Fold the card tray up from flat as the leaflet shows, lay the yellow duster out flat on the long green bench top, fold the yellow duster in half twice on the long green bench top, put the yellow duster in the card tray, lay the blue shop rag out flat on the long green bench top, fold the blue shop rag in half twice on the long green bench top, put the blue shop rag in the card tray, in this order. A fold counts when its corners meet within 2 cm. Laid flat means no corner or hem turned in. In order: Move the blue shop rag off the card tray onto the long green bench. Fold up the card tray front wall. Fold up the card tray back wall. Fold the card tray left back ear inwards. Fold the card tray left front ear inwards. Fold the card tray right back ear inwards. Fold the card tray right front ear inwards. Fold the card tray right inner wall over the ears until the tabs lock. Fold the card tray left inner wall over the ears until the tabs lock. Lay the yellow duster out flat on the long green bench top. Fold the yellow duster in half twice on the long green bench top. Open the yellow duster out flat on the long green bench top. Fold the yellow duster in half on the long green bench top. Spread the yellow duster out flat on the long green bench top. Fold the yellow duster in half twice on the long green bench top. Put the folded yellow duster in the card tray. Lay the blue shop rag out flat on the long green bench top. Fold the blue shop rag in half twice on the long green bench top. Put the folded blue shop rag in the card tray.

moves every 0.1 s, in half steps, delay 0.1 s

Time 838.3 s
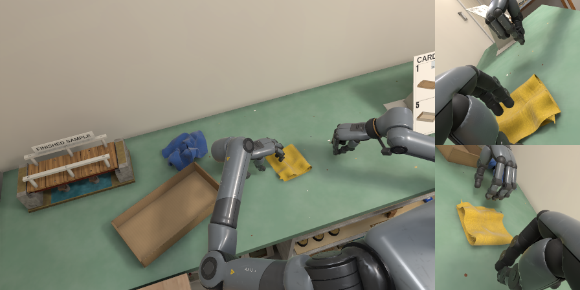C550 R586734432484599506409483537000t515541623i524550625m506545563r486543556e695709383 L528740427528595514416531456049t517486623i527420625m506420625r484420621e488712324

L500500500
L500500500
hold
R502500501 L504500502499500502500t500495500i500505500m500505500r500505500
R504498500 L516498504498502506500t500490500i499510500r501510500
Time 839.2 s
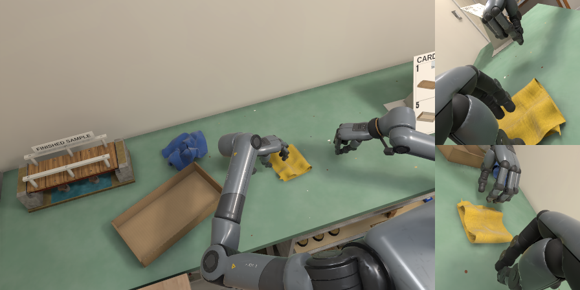C550 R588733432484599506409483537000t515541623i524550625m506545563r486543556e696708382 L534739429523597511413525458035t517479623i526428625m506427625r485428621e489711328

R515498500 L550496516494504515500t500498500m500501500
R513500499 L550494516494504515500t501490498i499506499m500503499
R515500500 L550496516494504515500t500499500i500501500m500501500
R516498498 L549504518494502515500i500499500
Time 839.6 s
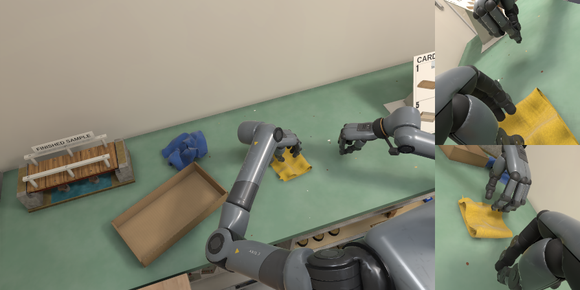C550 R591733432484599506409483537000t515541623i524550625m506545563r486543556e699706380 L545738433512599506410513460025t517473623i525433624m506431624r485430621e492708337

R516500498 L547512517494502515500
R515500500 L546518515494502515500
R515500500 L540522512495502513500
R513500499 L528528510496502509500
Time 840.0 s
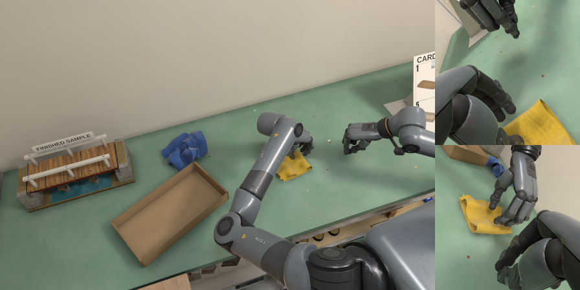C550 R595733432484599506409483537000t515541623i524550625m506545563r486543556e701705377 L555741436501600501408501461028t517476623i526431625m506431625r485430621e497706346

R511500500 L517530507498502506500
R509500499 L506528502
L500518500
L501508498
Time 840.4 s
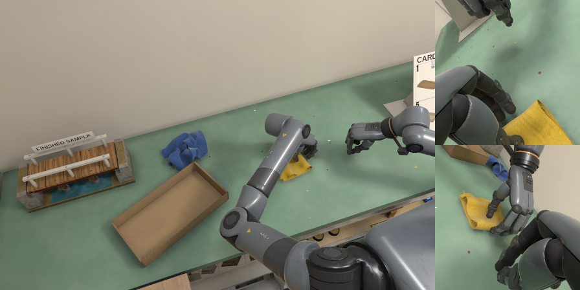C550 R597733432484599506409483537000t515541623i524550625m506545563r486543556e703703376 L557747437497600499408497462028t517476623i526431625m506431625r485430621e501707350

R500500500
R502500501 L500500500
hold
L500502500
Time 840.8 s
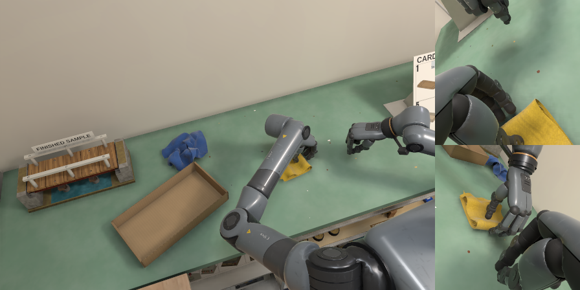C550 R597733432484599506409483537000t515541623i524550625m506545563r486543556e703703376 L558748437497600499408497462028t517476623i526431625m506431625r485430621e501707349

L500508500
L500510500
L500508500
L500506500
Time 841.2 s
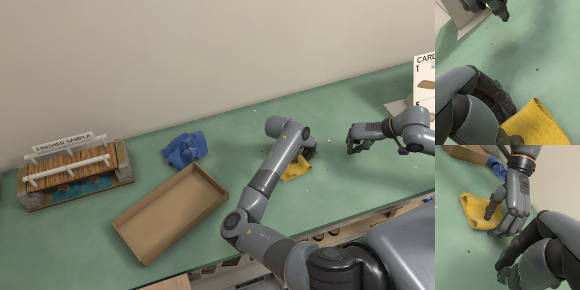C550 R597733432484599506409483537000t515541623i524550625m506545563r486543556e703703376 L558749437497600499408497462028t517476623i526431625m506431625r485430621e502708349

hold
L498506499
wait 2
L498504499499500502500
L500502500498500504500
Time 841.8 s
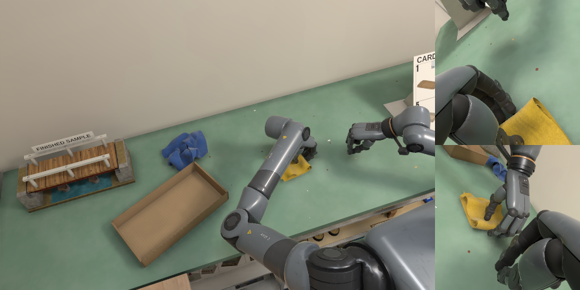C550 R597733432484599506409483537000t515541623i524550625m506545563r486543556e703703376 L558750437497600499408497462029t517476623i526431625m506431625r485430621e502708349

L500502500498500504500
hold
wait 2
Lt500496500i500504500m500505500r500505500
hold
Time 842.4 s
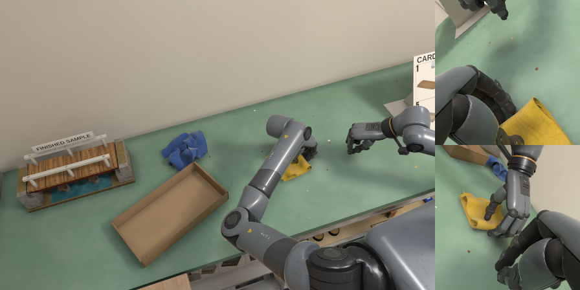C550 R597733432484599506409483537000t515541623i524550625m506545563r486543556e703703376 L558749437495600498408495462029t517476623i526431624m506431625r485430621e502707350

Lt500496500i500504500m500505500r500505500
Lt500496500i500505500m500505500r500505500
L498500499t500496500m500505500r500505500
Lt500496500i500505500m500505500r500505500
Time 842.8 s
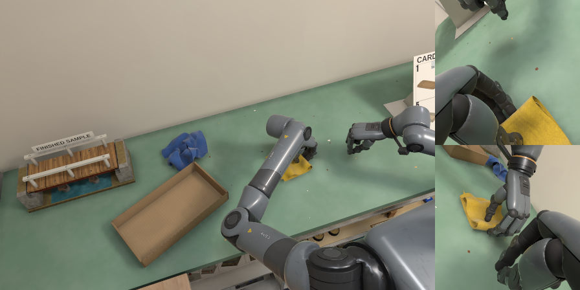C550 R597733432484599506409483537000t515541623i524550625m506545563r486543556e703703376 L558749437495600498408495462020t517472623i525435625m506436625r486436621e502707350

Lt500496500i500505500m500506500r500505500
Lt500496500i500505500m500506500r500505500
L500502500t500495500i499505500m500506500r500505500
Lt500495500i499506500m500507499r500505500
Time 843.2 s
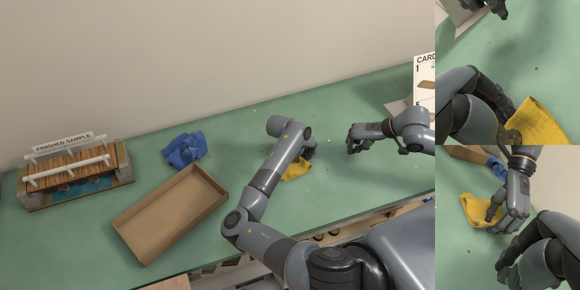C550 R597733432484599506409483537000t515541623i524550625m506545563r486543556e703703376 L558749437495600498408495462011t517468624i525440625m506442625r486443621e502707350

L500502500t500493500i499506500m500507499r500505500
Lt500493499i499507499m500508498r500505500
Lt500497499i499508499m500505499r500505500
L498502499t500495499i500506499m500504498r500504500
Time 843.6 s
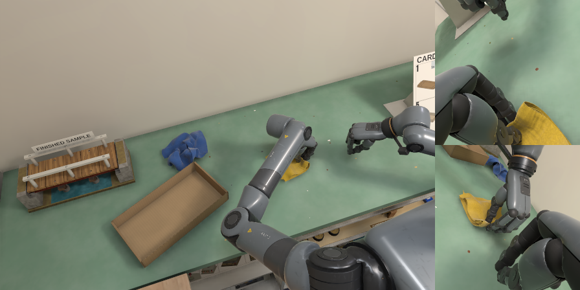C550 R597733432484599506409483537000t515541623i524550625m506545563r486543556e703703376 L558749437495600499408495462004t517466625i524445625m506446626r487448621e502707350

Lt501490497i500504498m500503498
L500500500t501484495i499507497m500505497
Lt502480493i499509496m500506497
hold
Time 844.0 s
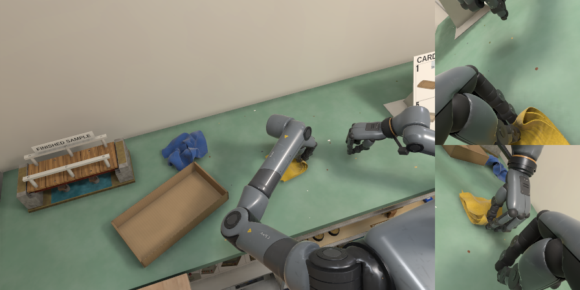C550 R597733432484599506409483537000t515541623i524550625m506545563r486543556e703703376 L558749437495600498408495462000t517464624i524448625m506449625r487452621e502707350

hold
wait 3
L498494499499500502500
L499486497
L497478497498498504500
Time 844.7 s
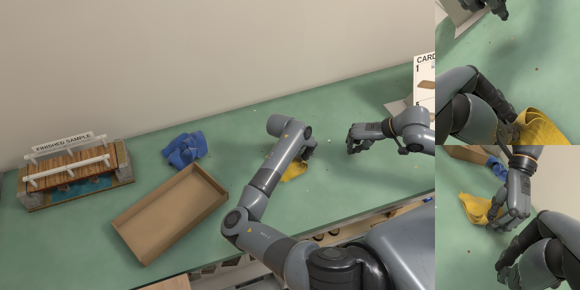C550 R597733432484599506409483537000t515541623i524550625m506545563r486543556e703703376 L557748437494600498408494462000t517463624i524448625m506449625r487452621e502707350

L494472498498498506500
L494470498496500505500
L493470497497500503500
L491472496498500504500
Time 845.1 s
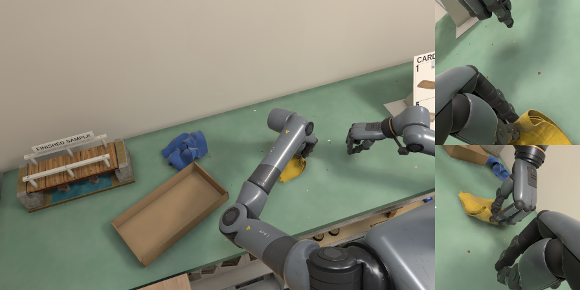C550 R597733432484599506409483537000t515541623i524550625m506545563r486543556e703703376 L556743437491600496408490461000t517463624i524448625m506449625r487452621e501704351

L491472496498500506500
L489472495
L486472496498500504500
L486474496498500504500
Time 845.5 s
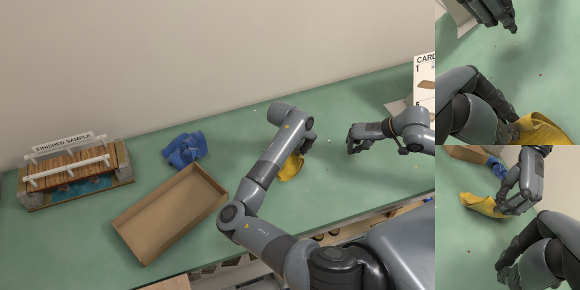C550 R597733432484599506409483537000t515541623i524550625m506545563r486543556e703703376 L554737436488599495409487461000t517463624i524448625m506449625r487452621e499702352

L487474495
L488476493497500501500
L490480494
L491484496
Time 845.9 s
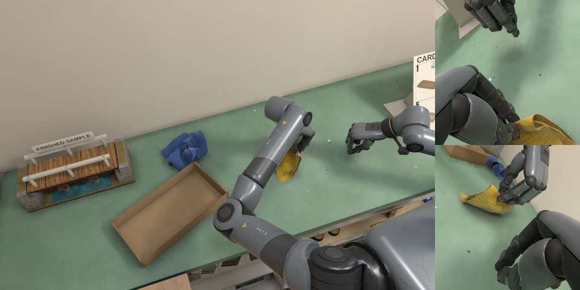C550 R597733432484599506409483537000t515541623i524550625m506545563r486543556e703703376 L551731434487599494409485461000t517462624i524447625m506450625r487452621e498699352

L492488499
hold
hold
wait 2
L492488494
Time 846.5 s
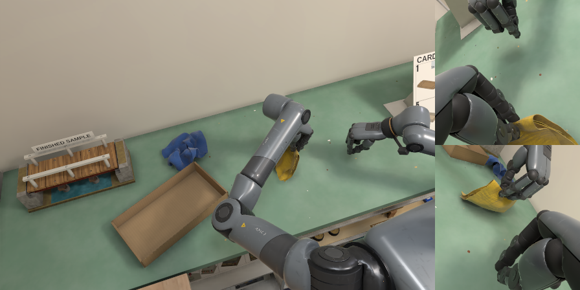C550 R597733432484599506409483537000t515541623i524550625m506545563r486543556e703703376 L550729434487599493409485461000t517462624i524447625m506450625r487452621e497698352

L484474491500498500500
L474458489
L467450486500498500500
L461448484
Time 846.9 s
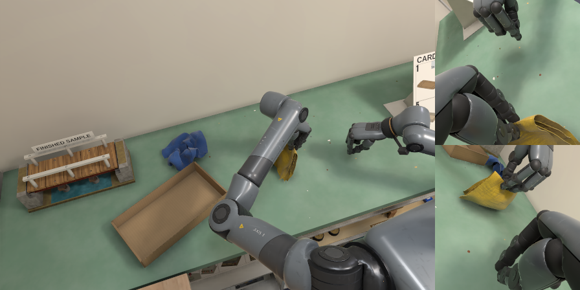C550 R597733432484599506409483537000t515541623i524550625m506545563r486543556e703703376 L547724433487599493409485461000t517462624i524447625m506450625r487452621e495696351

L458452482500498500500
L453458483501496498500
L450462479501496498500
L446468478500496500500
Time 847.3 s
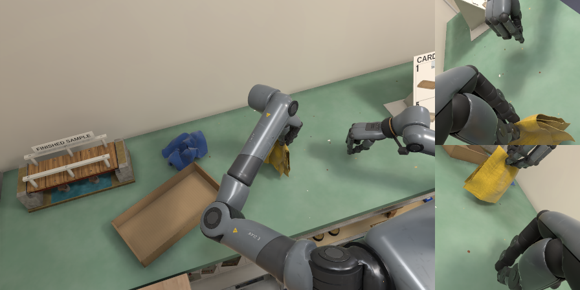C550 R597733432484599506409483537000t515541623i524550625m506545563r486543556e703703376 L538714429487599494410486459000t517462624i524447625m506450625r487452621e489693347

L445472477500496500500
L442476478499494497500
L442476478499494497500
L441480475501494498500
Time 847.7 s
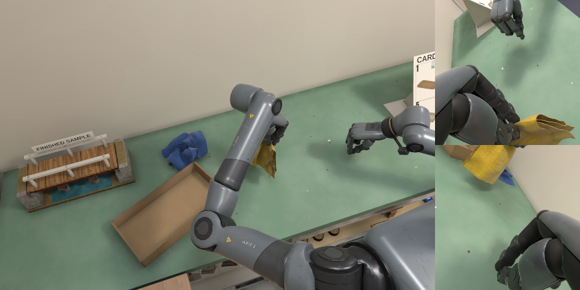C550 R597733432484599506409483537000t515541623i524550625m506545563r486543556e703703376 L526708424489599494411487455000t517462624i524447625m506450625r487452621e484691340

L441482475
L441484475501496498500
L441488475499494497500
L440492473500494500500
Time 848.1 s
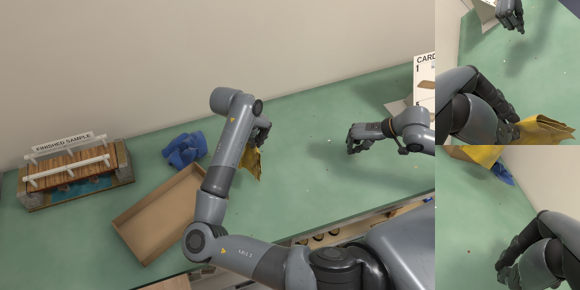C550 R597733432484599506409483537000t515541623i524550625m506545563r486543556e703703376 L513704419490599495413489452000t517462624i524447625m506450625r487452621e480689333

L441494471500494500500
L441494471501494498500
L441496471501494498500
L441498471500496500500
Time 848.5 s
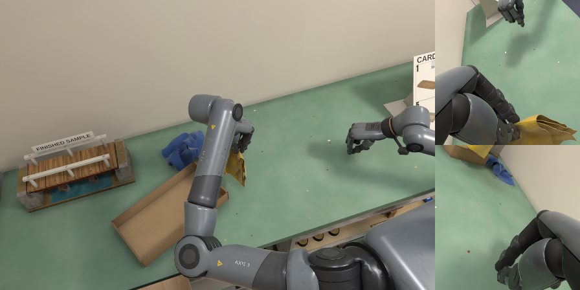C550 R597733432484599506409483537000t515541623i524550625m506545563r486543556e703703376 L500702413492600495415490448000t517462624i524447625m506450625r487452621e476688325

L441498471500496500500e489486465
L441500471500494500500
L441500471501494498500
L441500469499494497500
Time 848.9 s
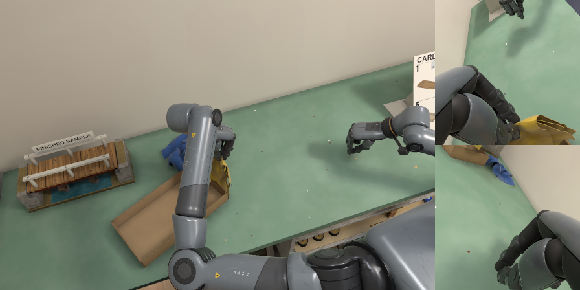C550 R597733432484599506409483537000t515541623i524550625m506545563r486543556e703703375 L487702407492600495417491445000t517462624i524447625m506450625r487452621e474686317

L439500468
L441500469500496500500
L443500470
L445502466500496500500
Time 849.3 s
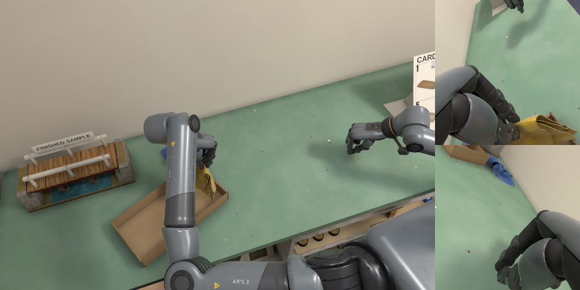C550 R597733432484599506409483537000t515541623i524550625m506545563r486543556e703703375 L474702400494600495419492442000t517462624i524447625m506450625r487452621e473685311

L444502464500496500500
L444502464500496500500
L445502466
L447502467500498500500
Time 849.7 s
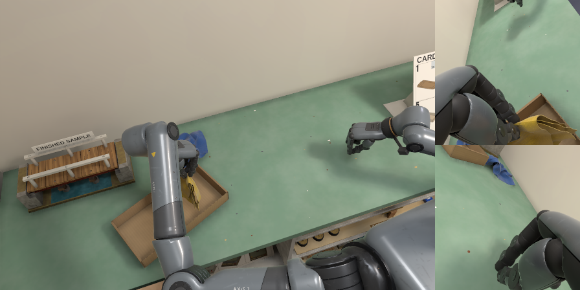C550 R597733432484599506409483537000t515541623i524550625m506545563r486543556e703703375 L462702392494600495421493440000t517462624i524447625m506450625r487452621e472683305

L445502464500496500500
L445502464
L445504464500498500500
L445504464500498500500
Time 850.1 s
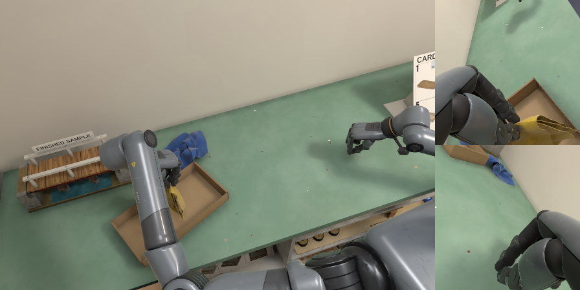C550 R597733432484599506409483537000t515541623i524550625m506545563r486543556e703703375 L450703385495600496422493438000t517462624i524447625m506450625r487452621e472682302

L447506465500496500500
L451504467
L457502469
L466502477500498500500
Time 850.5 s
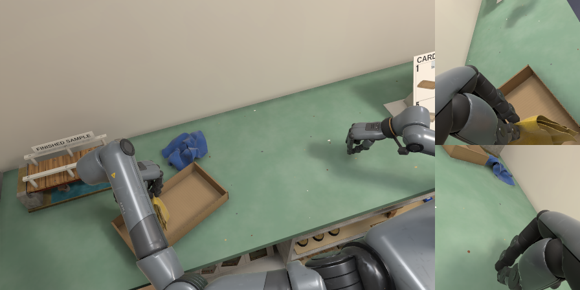C550 R597733432484599506409483537000t515541623i524550625m506545563r486543556e703703375 L439704377496600496423494436000t517462624i524447625m506450625r487452621e472681300

L475502483
L487500490
hold
hold
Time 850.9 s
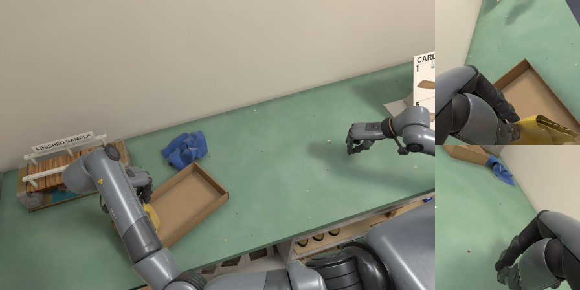C550 R597733432484599506409483537000t515541623i524550625m506545563r486543556e703703375 L433704373496600496424494436000t517462624i524447625m506450625r487452621e472680300

hold
hold
hold
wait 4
L499506502496500505500
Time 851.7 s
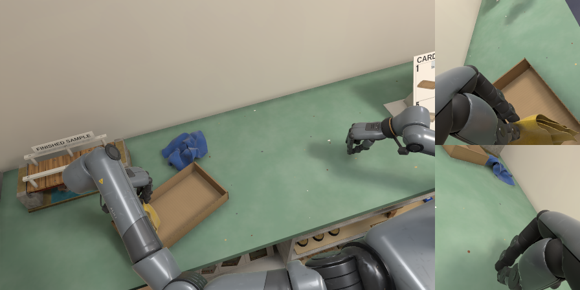C550 R597733432484599506409483537000t515541623i524550625m506545563r486543556e703703375 L433704374496600496424494436000t517462624i524447625m506450625r487452621e472680300

L501514503492500508500
L503520503488500512500e500496496
L506526502487500516500
L505528504486500518500
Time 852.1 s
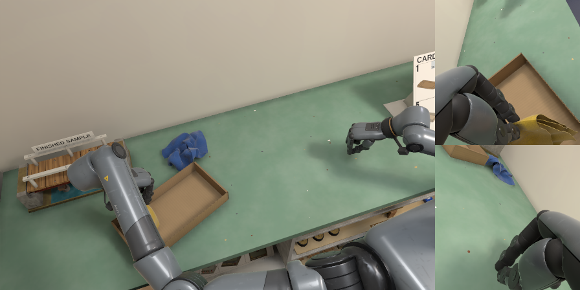C550 R597733432484599506409483537000t515541623i524550625m506545563r486543556e703703375 L433707374490599491424486436000t517462624i524447625m506450625r487452621e472679300

L505530504487502516500
L507530505487502516500
L507532505486500518500
L507532505487500516500
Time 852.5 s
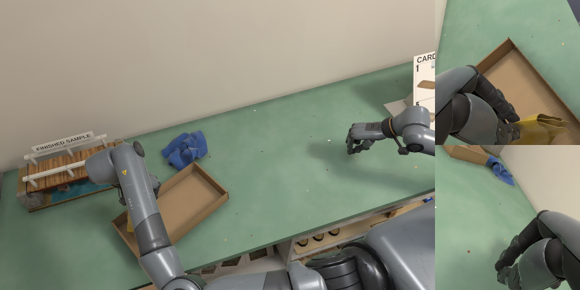C550 R597733432484599506409483537000t515541623i524550625m506545563r486543556e703703376 L434713374478595481427470439000t517462624i524447625m506450625r487452621e472680300

L507530505488500512500
L505522504491500511500
L503516503494500508500
L502508501
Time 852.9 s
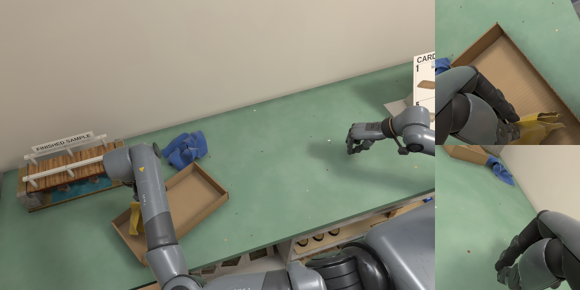C550 R597733432484599506409483537000t515541623i524550625m506545563r486543556e703703376 L434719375468590472430457442000t517462624i524447625m506450625r487452621e472681300

hold
hold
hold
hold
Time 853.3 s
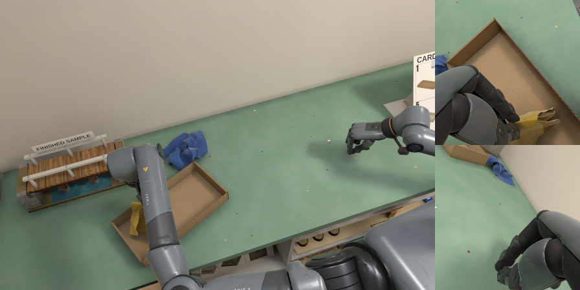C550 R597733432484599506409483537000t515541623i524550625m506545563r486543556e703703376 L435720375466590471431456443000t517462624i524447625m506450625r487452621e472682300

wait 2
L506504502497504501500
L512510507497510503500
L520516515498516504500
L524518516498518504500
L525522517497516503500
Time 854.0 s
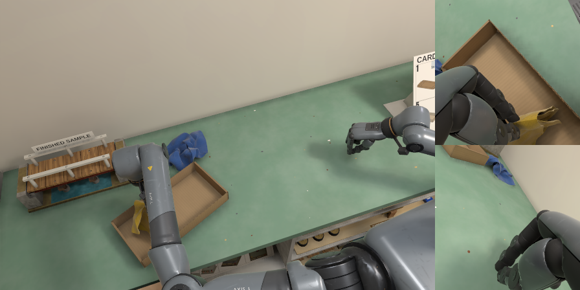C550 R597733432484599506409483537000t515541623i524550625m506545563r486543556e703703376 L437722377463589472428454448000t517462624i524447625m506450625r487452621e472683301

L524524516499510502500
L522526516500506500500
L522526516500504500500
L521526517
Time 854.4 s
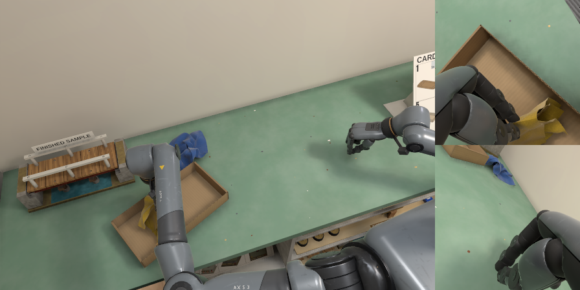C550 R597733432484599506409483537000t515541623i524550625m506545563r486543556e703703376 L442727381459588475425452455000t517462624i524447625m506450625r487452621e473685303

L520528515501498498500
L518528514501494498500
L514530514501492498500
L512530514503490499500
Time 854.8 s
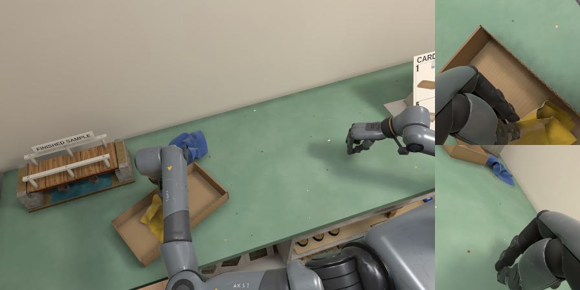C550 R597733432484599506409483537000t515541623i524550625m506545563r486543556e703703376 L446733384460588474425453454000t517462624i524447625m506450625r487452621e473689305

L512532514503488499500
L506530511503488499500
L503528508501488498500
L502524505501490498500
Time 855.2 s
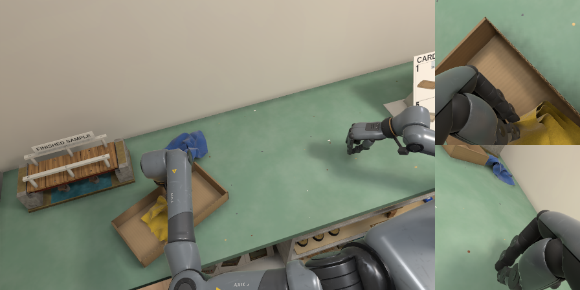C550 R597733432484599506409483537000t515541623i524550625m506545563r486543556e703703376 L448740387463589472429454447000t517462624i524447625m506450625r487452621e475692306

L501516503503492499500
L500508500
L500502500
hold
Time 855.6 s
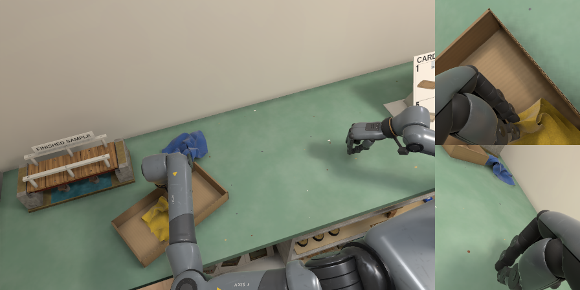C550 R597733432484599506409483537000t515541623i524550625m506545563r486543556e703703376 L448744387466589471431455443000t517462624i524447625m506450625r487452621e475694306

hold
L505504504495500502500t501485495i499508497m500503498r500498500
L508508506491500505500t501495498i500499499m500495500r499492500
L508506506493500506500t500507500i501486501m500487500r499485500
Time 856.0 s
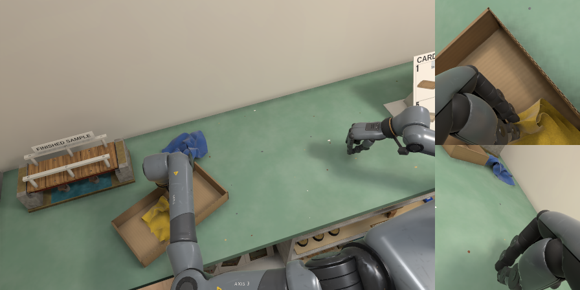C550 R597733432484599506409483537000t515541623i524550625m506545563r486543556e703703376 L449745388465588469432453444000t517462624i524447625m506449625r487451621e475694307

L505502504t500512500i501486500m500484500r498481501
L508500506t500514500i501487499r499488500
L512496507t500508500i500495499
L514492512t500502500r500499499
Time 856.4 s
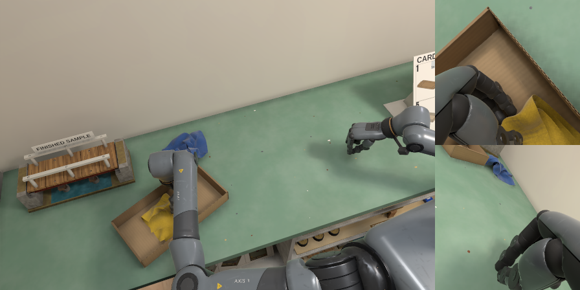C550 R597733432484599506409483537000t515541623i524550625m506545563r486543556e703703376 L451745389463587467433451445023t517473623i525433625m506434625r486433621e476694309

L515488515501500498500
L514476512504500495500
L508466506508500492500
L504474502
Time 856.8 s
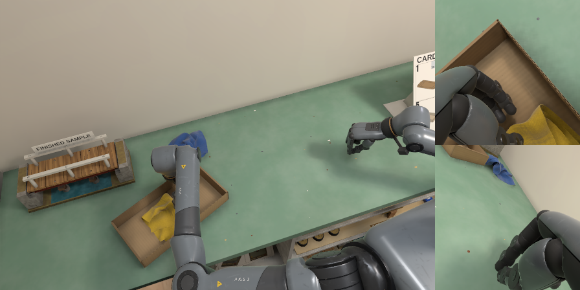C550 R597733432484599506409483537000t515541623i524550625m506545563r486543556e703703376 L454741392465588469432453444024t517473624i525432625m506433625r486433621e476694311

hold
hold
hold
hold
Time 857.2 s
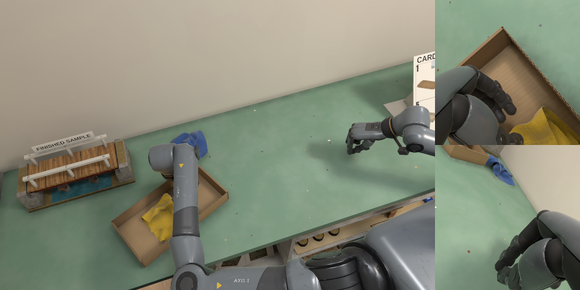C550 R597733432484599506409483537000t515541623i524550625m506545563r486543556e703703376 L454739392466589470431455443024t517473624i525432625m506433625r486433621e475693310

L495492496504500495500
L492482492511500489500
L488472488515498485500
L483468484517498481500
